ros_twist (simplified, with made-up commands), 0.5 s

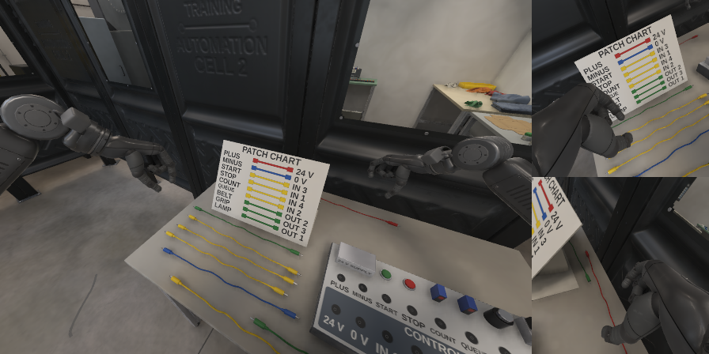R 533 -353 1027, 7 24 -97, 95 27 13, 45, tips 15 3 124, 15 83 116, 6 43 74, -10 40 66, -21 39 60. L 449 252 1103, -18 -29 -94, -85 53 0, 12, tips 15 -28 124, 15 -65 125, 6 -44 74, -10 -40 66, -22 -39 60. Base. Head 0 34. Camera 106 -1 1382, 79 0 -61, 0 -100 0

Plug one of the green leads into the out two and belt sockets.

right_twist: {linear: {x: 0.162, y: 0.064, z: -0.140}, angular: {x: 0.26, y: 0.19, z: -0.02}}
right_gripper: {position: 0.021}
right_thumb: {thumb_x: 0.001, thumb_y: 0.028, thumb_z: -0.024}
right_index: {index_x: 0.002, index_y: -0.016, index_z: -0.001}
right_middle: {middle_x: 0.000, middle_y: 0.000, middle_z: 0.000}
right_ring: {ring_x: 0.000, ring_y: 0.000, ring_z: 0.000}
right_little: {little_x: 0.000, little_y: 0.000, little_z: 0.000}
left_twist: {linear: {x: 0.001, y: 0.000, z: 0.000}, angular: {x: 0.00, y: 0.00, z: 0.00}}
left_gripper: {position: 0.012}
left_thumb: {thumb_x: 0.000, thumb_y: 0.000, thumb_z: 0.000}
left_index: {index_x: 0.000, index_y: 0.000, index_z: 0.000}
left_middle: {middle_x: 0.000, middle_y: 0.000, middle_z: 0.000}
left_ring: {ring_x: 0.000, ring_y: 0.000, ring_z: 0.000}
left_little: {little_x: 0.000, little_y: 0.000, little_z: 0.000}
cmd_vel: {linear: {x: 0.000, y: 0.000}, angular: {z: 0.000}}
head: {pan: 0.00, tilt: 0.00}
